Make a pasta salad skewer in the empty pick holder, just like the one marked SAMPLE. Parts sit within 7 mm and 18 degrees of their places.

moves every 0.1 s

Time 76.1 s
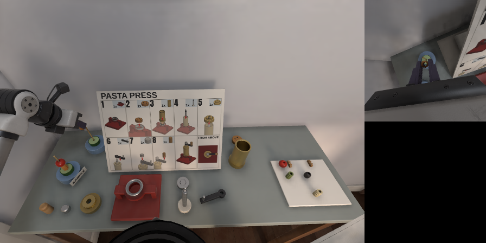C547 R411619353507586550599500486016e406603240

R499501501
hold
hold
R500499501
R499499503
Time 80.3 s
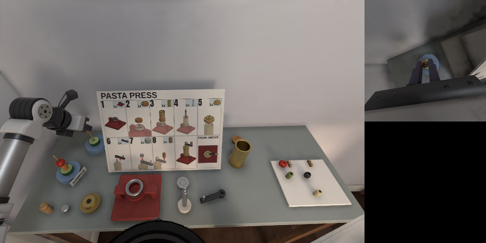C547 R410630358507586550599501486016e408608243

R500510500
R500510500
R500510501
R500510500
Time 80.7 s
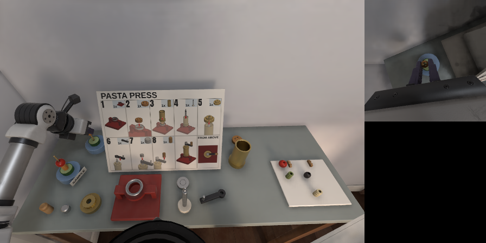C547 R410633358507586550599500486016e408610242

R501510500
R501510500
R501509499
R500509499
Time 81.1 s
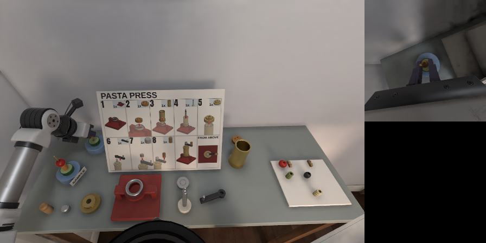C547 R411638358507586550599501486016e409612242

R500508500
R500508500
R500507499
R500505499
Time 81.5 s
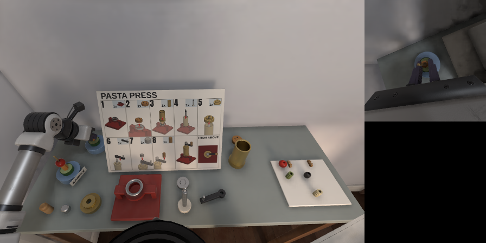C547 R411642358507586550599500486016e410614241

R500504500
hold
R500502500
hold
